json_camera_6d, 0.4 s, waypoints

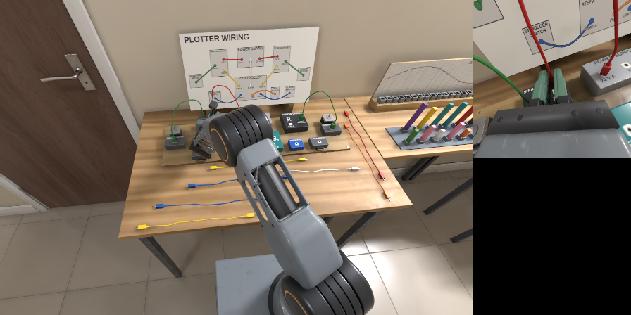R -85 -159 896, 14 -63 77, 99 11 -9, 11. Base. Head -7 52. Camera 692, 0 -62 -78
{"arm": {"position": [-0.085, -0.159, 0.896], "rotation": [0.031, -0.772, -0.634, 0.990, 0.112, -0.089], "gripper": 0.011}, "base": [0.000, 0.000, 0.000], "head": [-0.113, 0.899]}

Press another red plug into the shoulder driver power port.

{"arm": {"position": [-0.085, -0.156, 0.900], "rotation": [0.033, -0.771, -0.636, 0.989, 0.117, -0.091], "gripper": 0.000}, "base": [0.000, 0.000, 0.000], "head": [-0.113, 0.899]}
